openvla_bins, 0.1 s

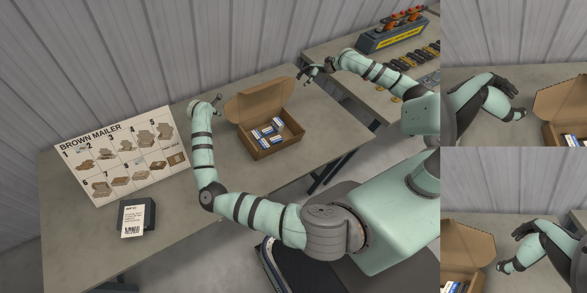R 387 -315 1055, -61 65 45, -21 -68 70, 58, tips 12 4 104, 17 75 105, 3 74 105. L -16 -145 950, 63 16 76, 64 45 -62, 31, tips 13 -18 104, 18 -61 105, 3 -61 105. Base. Camera 896, -2 -56 -83

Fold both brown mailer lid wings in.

122 131 128 127 131 128 159 128 134 128 128 122 128 128 123 128 135 126 130 129 125 126 83 128 125 128 128 131 128 128 132 128 128 128 128
